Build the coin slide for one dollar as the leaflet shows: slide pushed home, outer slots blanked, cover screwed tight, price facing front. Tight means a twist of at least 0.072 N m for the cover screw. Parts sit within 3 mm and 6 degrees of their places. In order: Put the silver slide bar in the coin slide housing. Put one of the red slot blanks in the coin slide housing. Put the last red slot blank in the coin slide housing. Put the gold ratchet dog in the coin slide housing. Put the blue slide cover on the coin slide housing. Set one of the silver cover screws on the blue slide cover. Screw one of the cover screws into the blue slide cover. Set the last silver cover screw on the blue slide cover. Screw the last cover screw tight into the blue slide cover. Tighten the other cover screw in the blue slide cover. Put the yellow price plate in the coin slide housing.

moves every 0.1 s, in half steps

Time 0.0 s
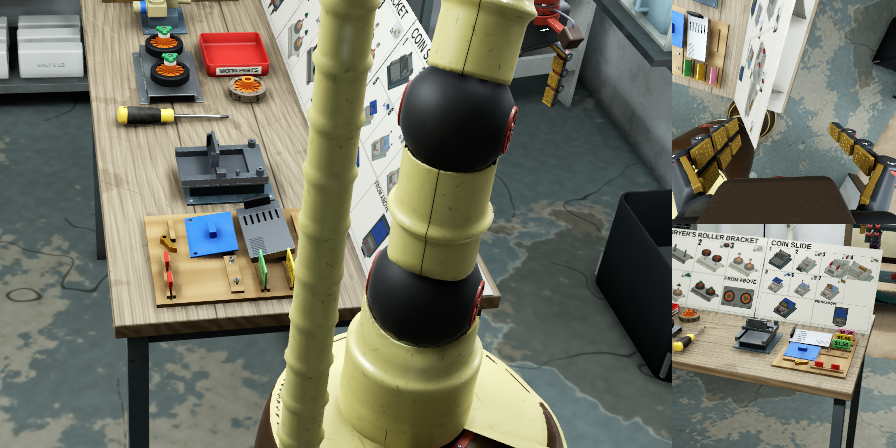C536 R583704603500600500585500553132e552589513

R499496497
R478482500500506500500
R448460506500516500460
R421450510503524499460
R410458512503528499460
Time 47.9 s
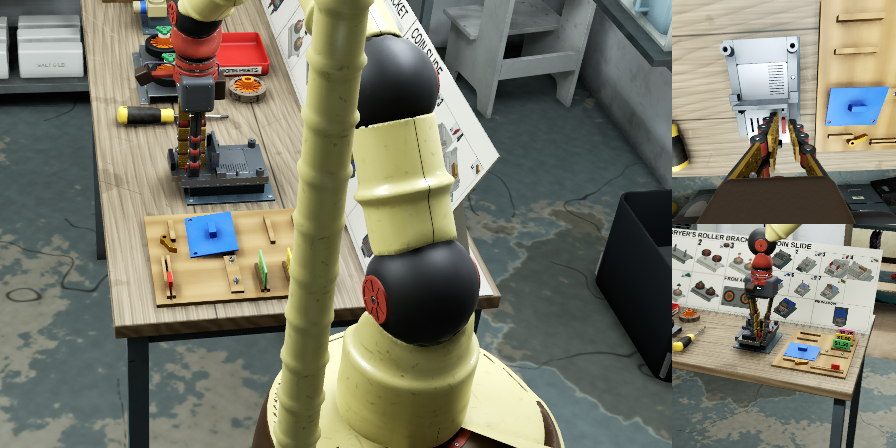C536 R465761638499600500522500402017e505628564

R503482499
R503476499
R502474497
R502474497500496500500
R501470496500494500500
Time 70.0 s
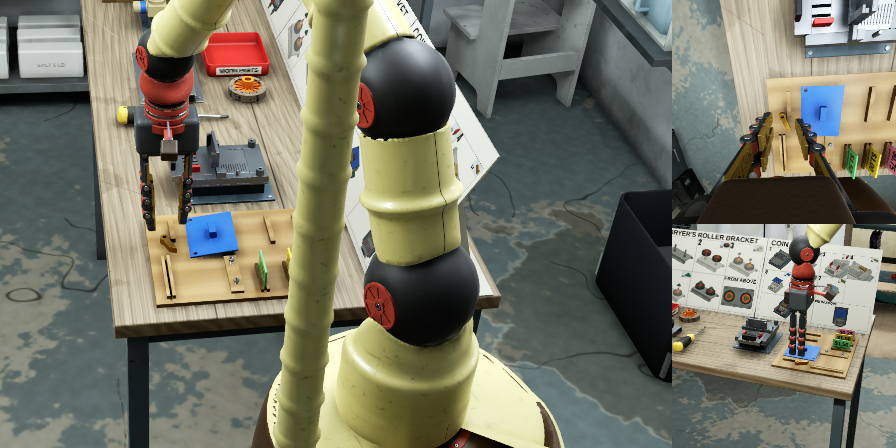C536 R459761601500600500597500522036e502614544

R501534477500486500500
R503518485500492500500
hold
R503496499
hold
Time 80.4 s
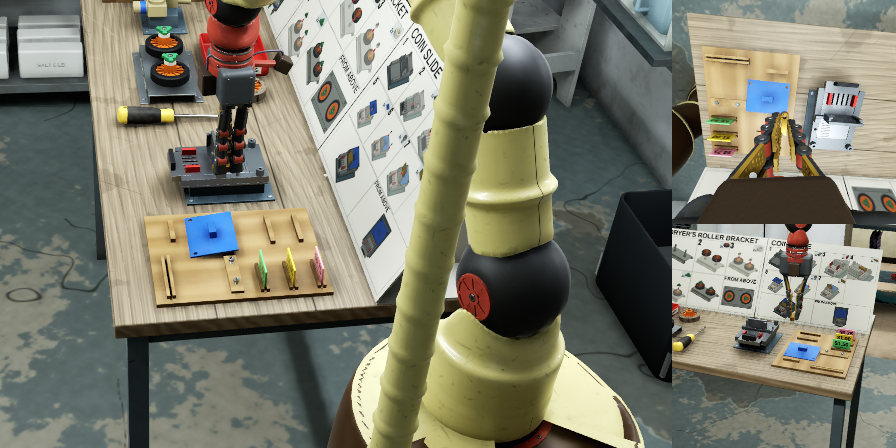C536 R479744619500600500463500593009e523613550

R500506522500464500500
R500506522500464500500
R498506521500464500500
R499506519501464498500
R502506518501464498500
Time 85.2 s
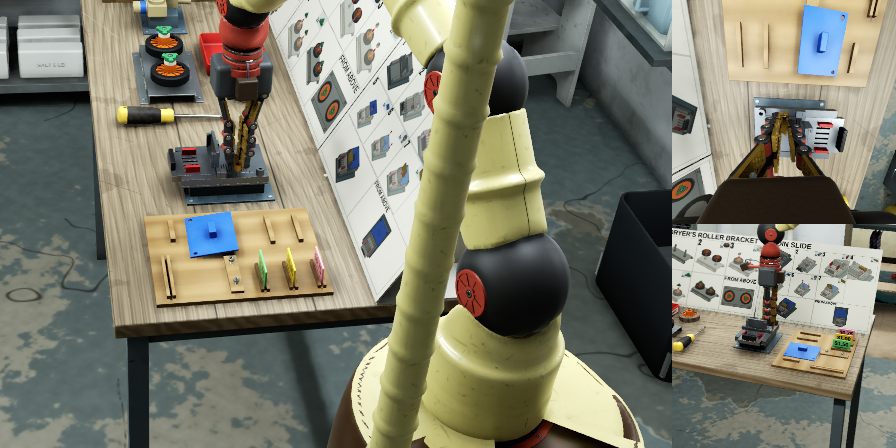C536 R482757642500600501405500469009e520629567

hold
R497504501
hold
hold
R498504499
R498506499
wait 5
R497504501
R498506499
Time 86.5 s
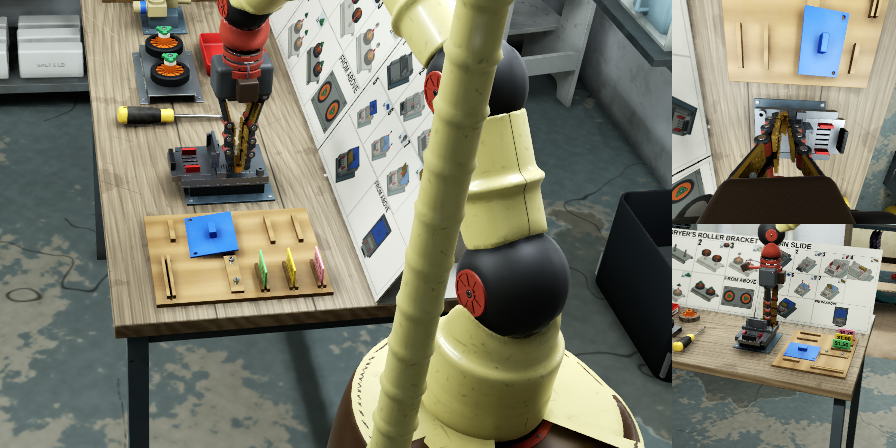C536 R483757642500600501405500469009e520629567

hold
R497508501
hold
R497510501
hold
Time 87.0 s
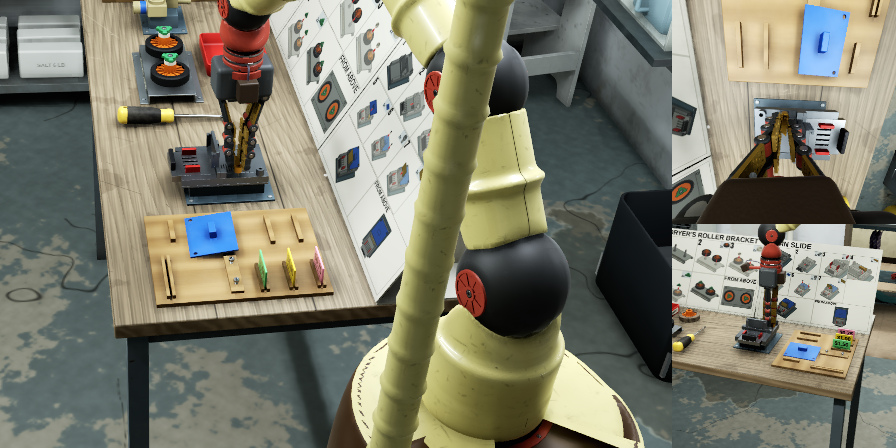C536 R483758642500600501405500469009e520629567

hold
hold
hold
R497506498
R497508501
hold
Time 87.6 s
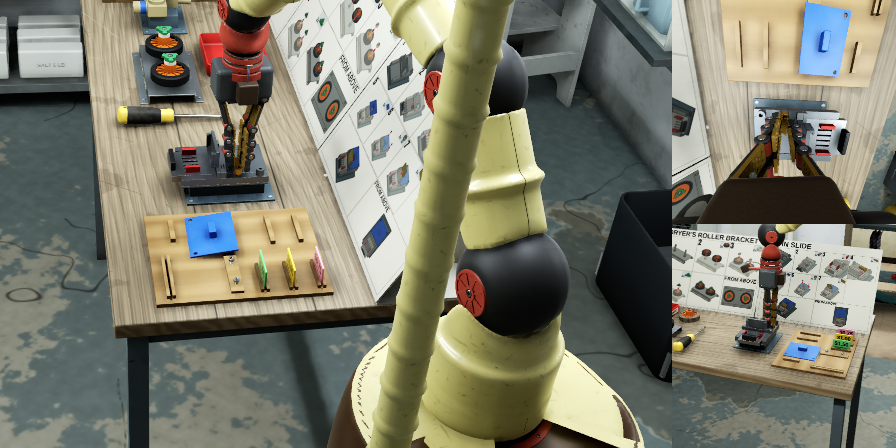C536 R483759642500600501405500469009e520629568

R497510501
hold
R497508501
R497508501
R497508501
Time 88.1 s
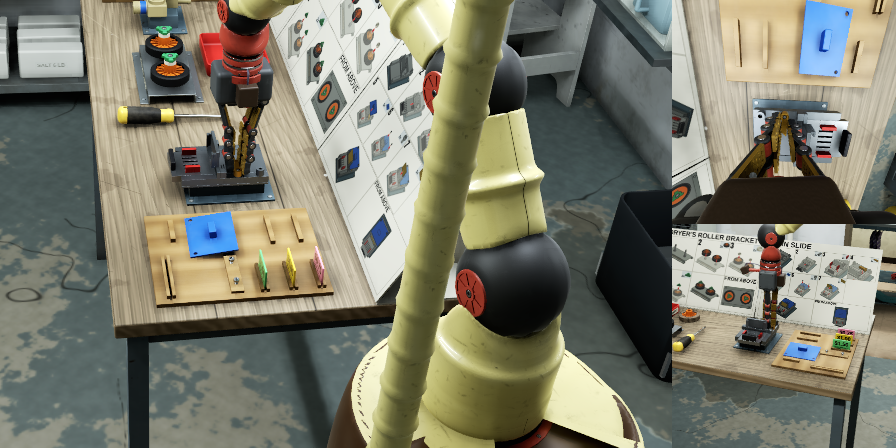C536 R483760642500600501405500469009e520630568

R496508499
R496508499
hold
R497510501
hold
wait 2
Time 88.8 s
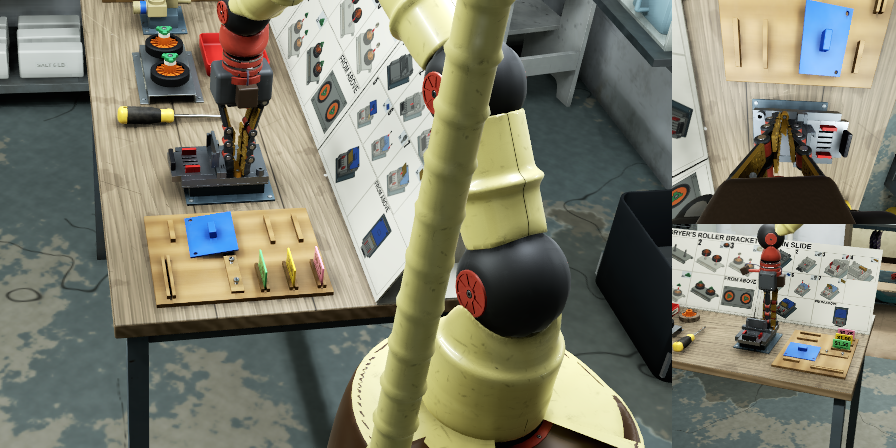C536 R483760642500600501405500469009e520630568

R497508501
R497506501
hold
R497506501500500500514
R497506501500500500505
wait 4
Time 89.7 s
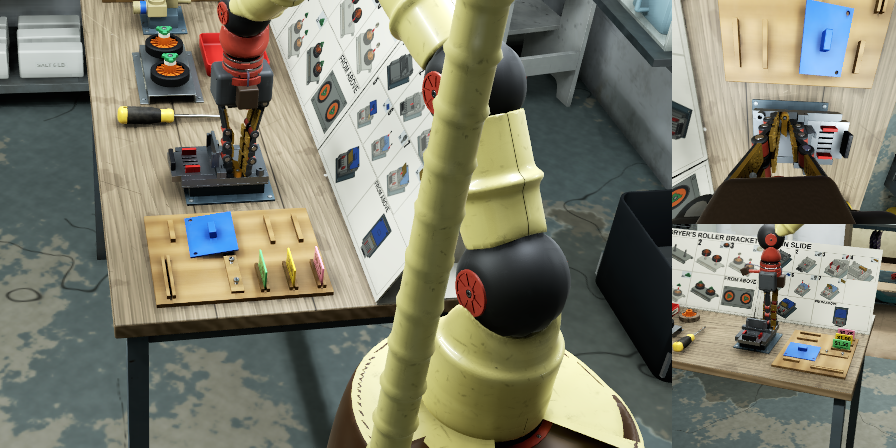C536 R483761642500600500405500469014e520630568

R496502499
hold
hold
hold
R496498502
R496494502
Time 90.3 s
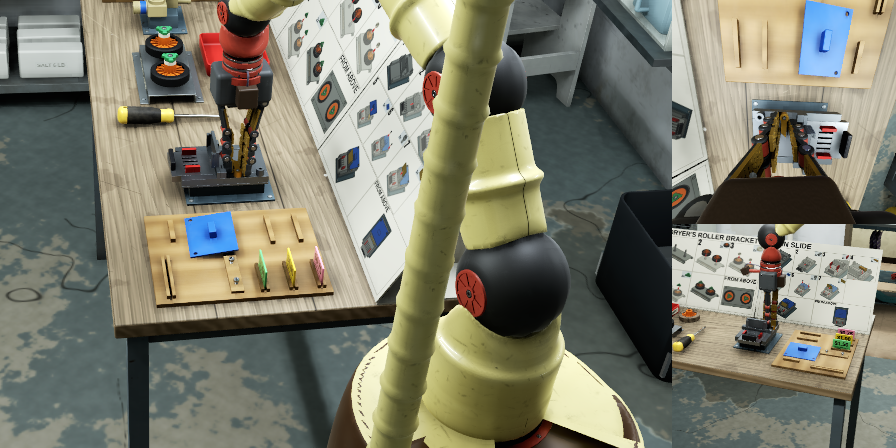C536 R483760642500600501405500469014e520630568

R497492501
R498494499
R497492501
R499492502
R499486502
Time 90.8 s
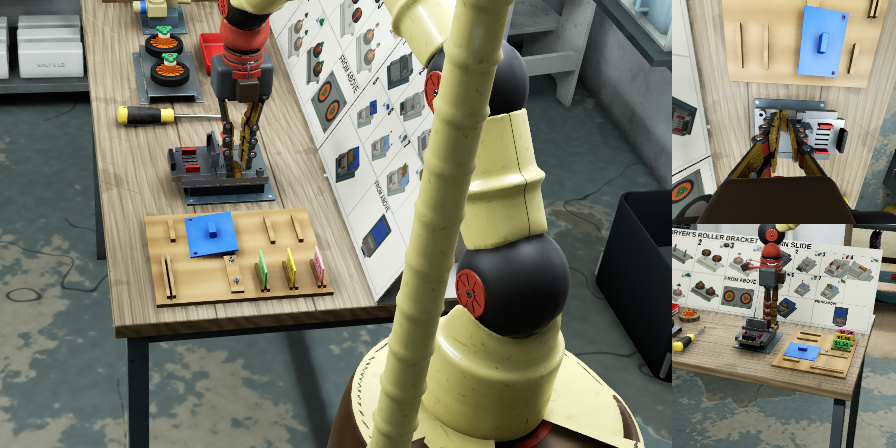C536 R483757642500600501405500469014e520628567

R499480497
R499474497500502500500
R501474498
R502474501498502499500
R500476500498502499500
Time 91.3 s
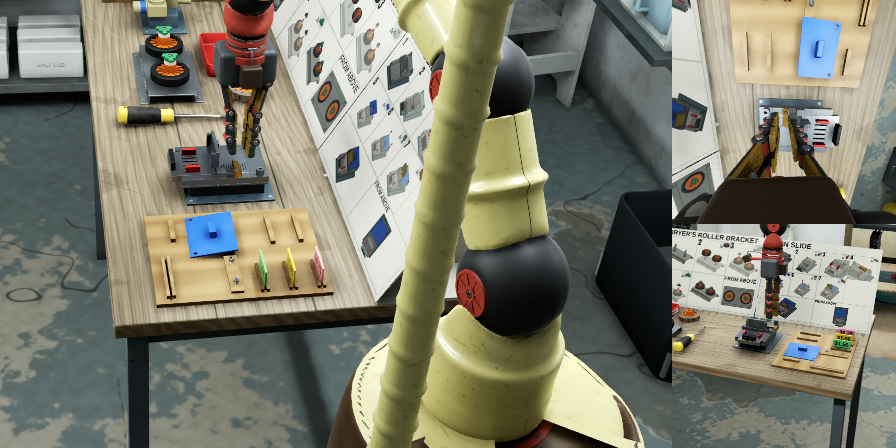C536 R484750641500600501405500470014e522625565

R497486501
R497496501
hold
hold
R485508468501504496509
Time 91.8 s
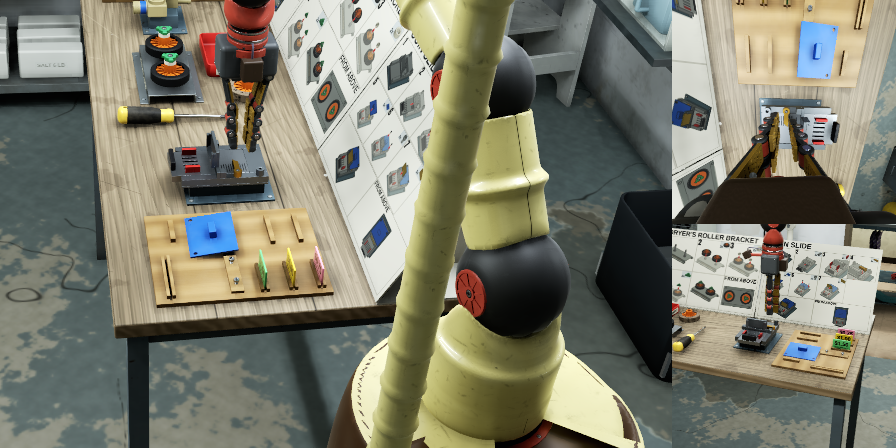C536 R484748641500600500404500471014e523623564

R474514437501506491500
R466516417502506489500
R467518420502508489500
R468520421501508488500
R469518424501508488500
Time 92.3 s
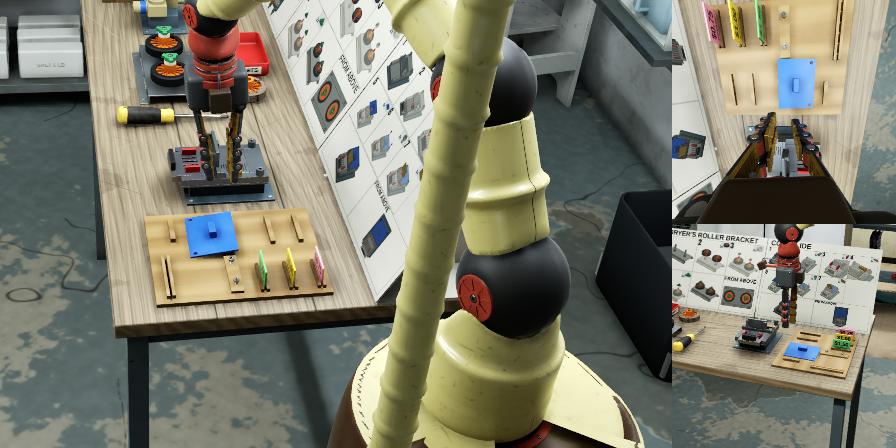C536 R477751620509600502403509477023e517620555

R473518429501506491500
R479522438500504493500
R487530458
R497540476499502497500
R503546488
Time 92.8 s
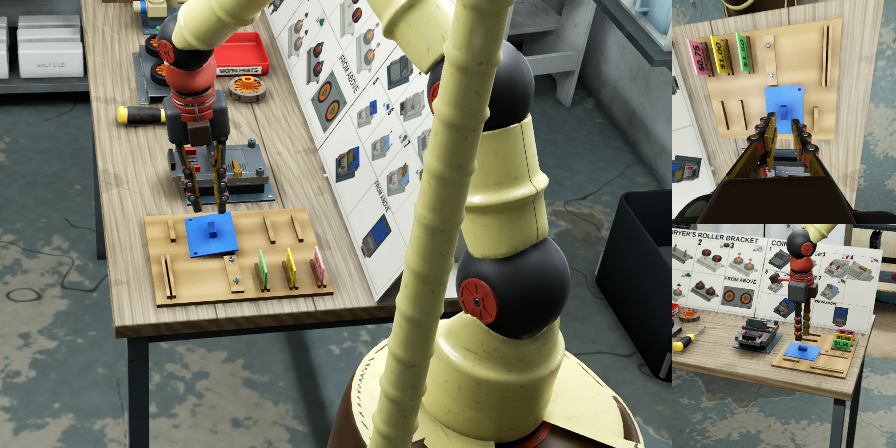C536 R474758608514599503403514480023e512620550

R503544488
R501526491
R498512496
hold
hold
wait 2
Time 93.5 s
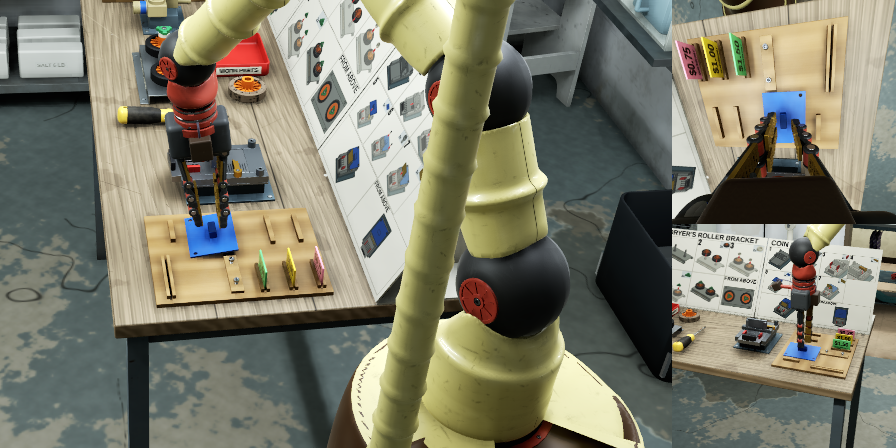C536 R474762607514599503403514481023e510622550

hold
R497510501
R500516500
R500522500
R500522500
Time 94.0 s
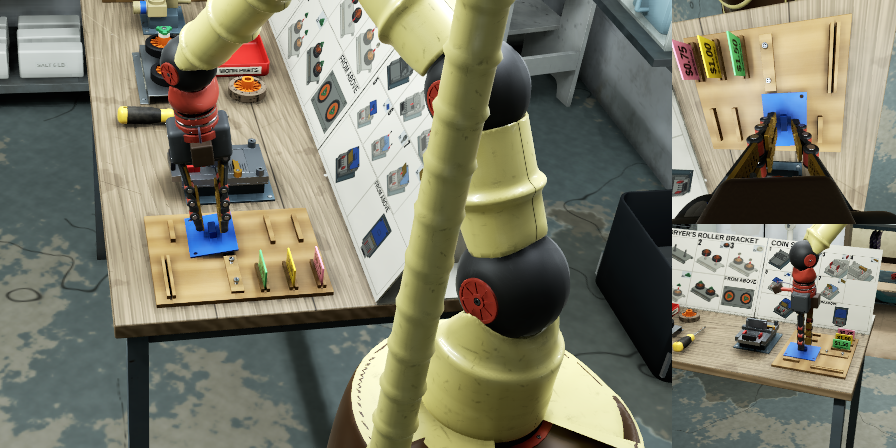C536 R475765606514599503403514481023e510623551

R500522500
R500520500
R500514500
R497508501
hold
R497504501500500500476
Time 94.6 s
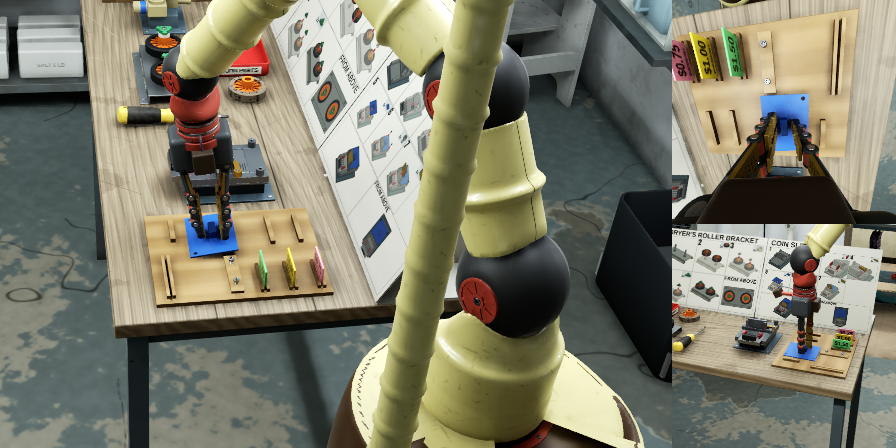C536 R476768606514599503403514481023e509625552

R497504501
hold
hold
hold
hold
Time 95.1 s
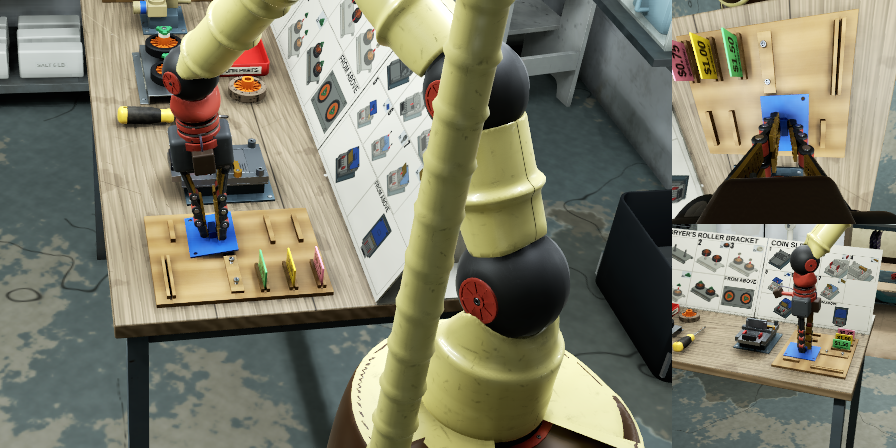C536 R476768606514599503403514481012e509625552

hold
hold
hold
hold
hold
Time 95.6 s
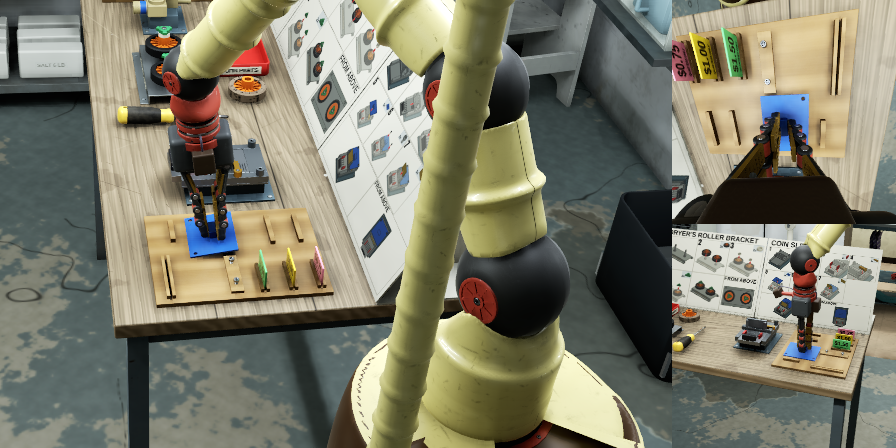C536 R476768606514599503403514481011e510625552

hold
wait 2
R496496502
R494488501
R494482501
R494482501499502502500
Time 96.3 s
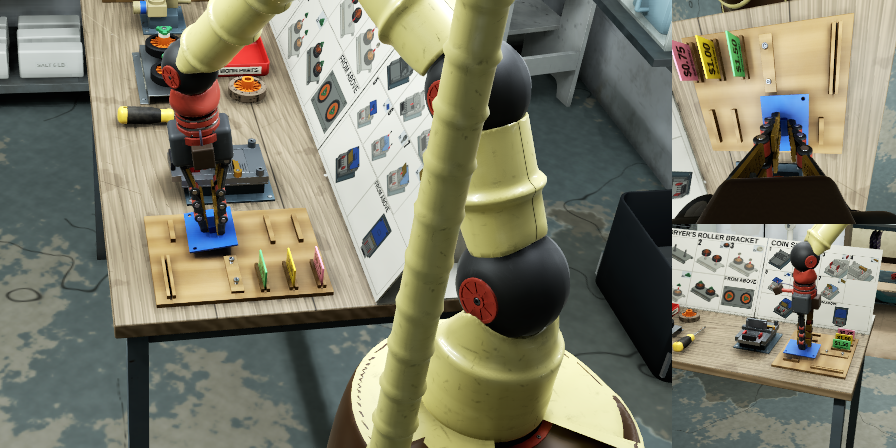C536 R475765606513599503403514481011e510623551

R495472504498514506500
R496460509498526511500
R497454512498534513500
R496458514500536514500
R497464515501536510500
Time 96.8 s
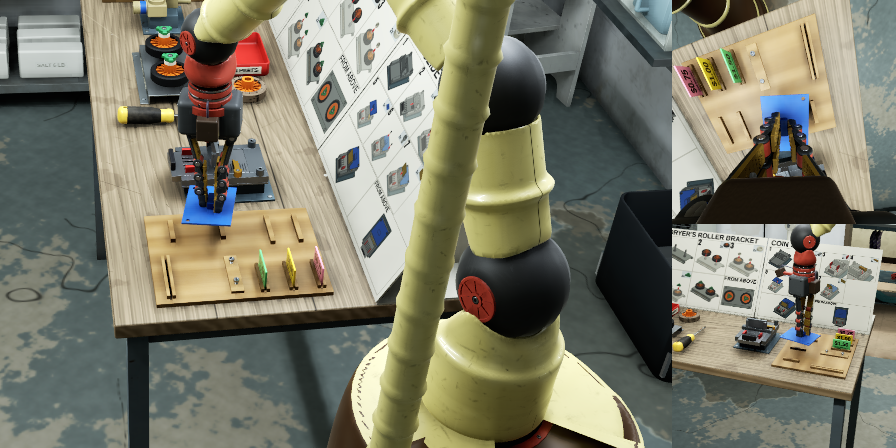C536 R475754608503600500400503506011e517617549

R499472516500536507500
R502484516499538504500
R503494517501538503500
R505498518500538500500
R505498518501538498500
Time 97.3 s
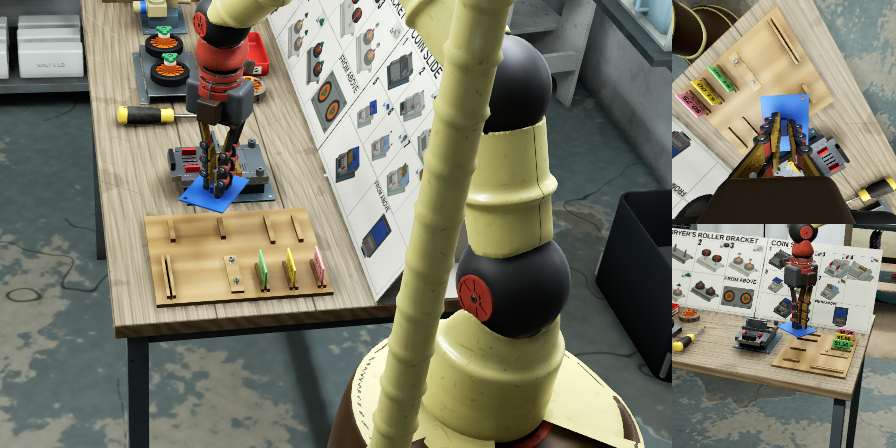C536 R476750612500600500408500539011e520615549

R505498518501538498500
R504498515500538500500
R504498515500538500500
R504498515498538499500
R504498515498538499500
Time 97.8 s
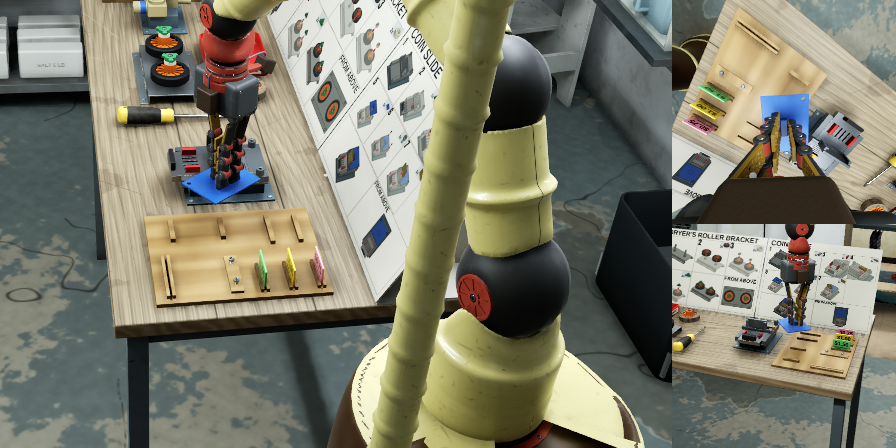C536 R478749616500600500426501568011e521615551

R503498517500538500500
R505498518501538498500
R506498516501538498500
R504498515500538500500
R503498517500538500500
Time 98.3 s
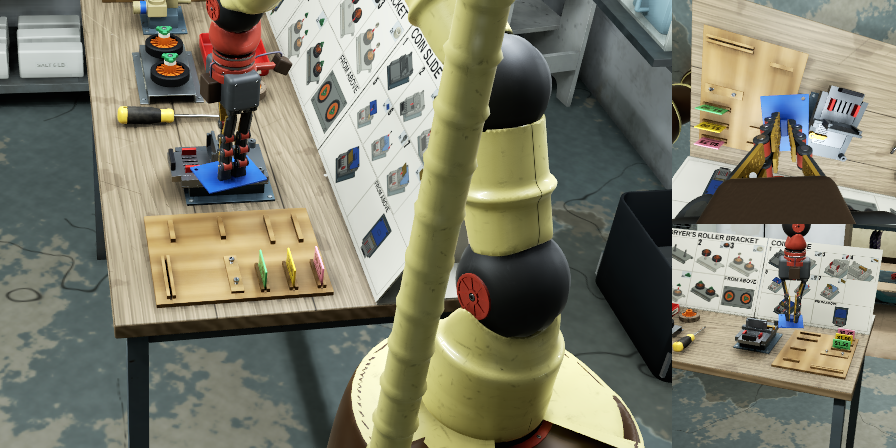C536 R480747620500600500454500589011e522616552

R505496518500538500500
R506498516500538500500
R506498516500538500500
R504498515500538500500
R503496517500538500500
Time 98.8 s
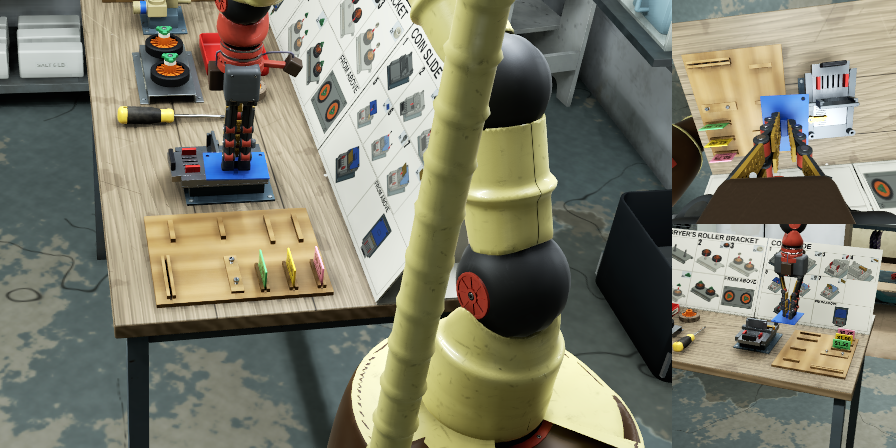C536 R483746624500600500487500599011e524616554

R503496517500538500500
R505498518498538499500
R505500518499538497500
R503502521501538498500
R498502525500538500500
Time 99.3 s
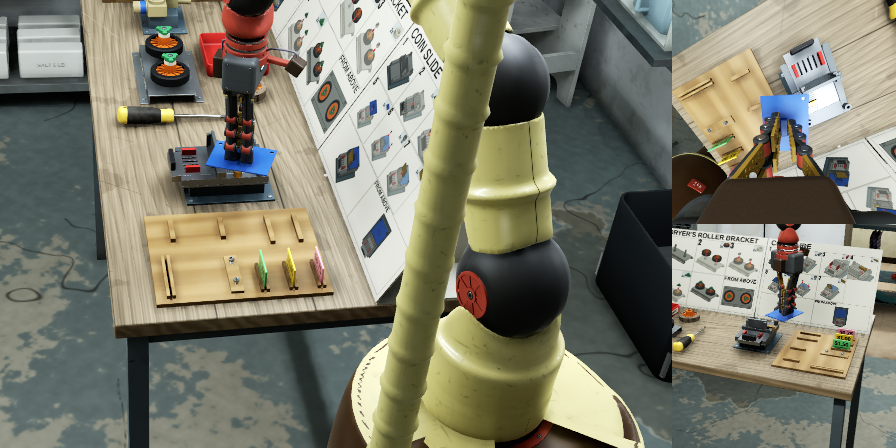C536 R485745629500600500521500598011e524617556

R499502526500538500500
R499502526500538500500
R501504524500538500500
R499502523500540500500
R499504523500540500500
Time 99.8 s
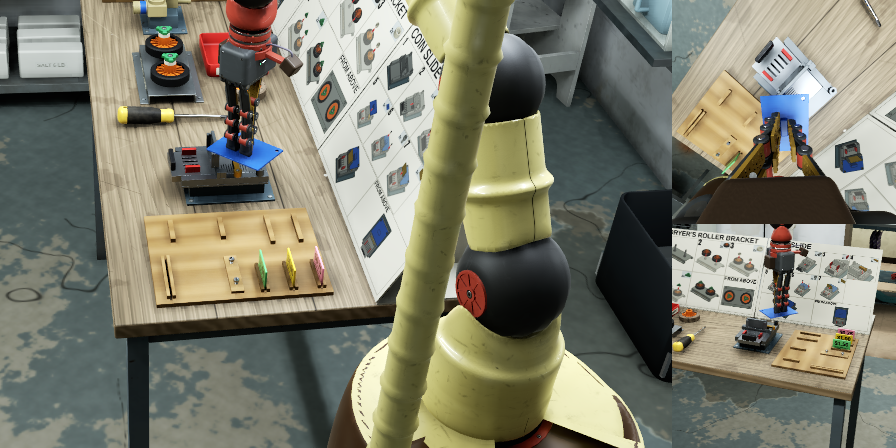C536 R485745635500600499554501584011e524619559

R498504525500538500500
R499504526500538500500
R501502524501538498500
R501502524501538498500
R499504523500538500500
